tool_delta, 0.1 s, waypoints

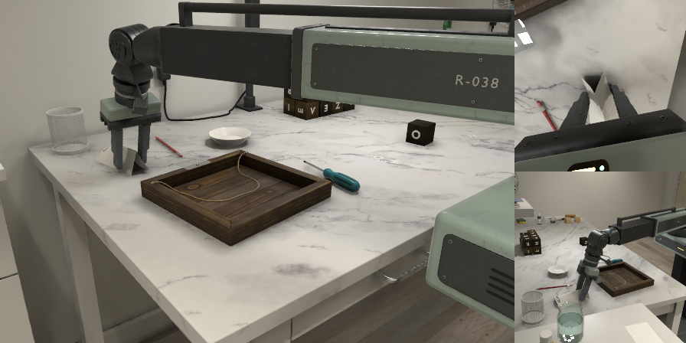R -274 344 915, -18 96 22, -78 0 -62, 43. Camera 368, 0 38 93, 100 0 0

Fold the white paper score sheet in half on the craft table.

R500500500500499500541
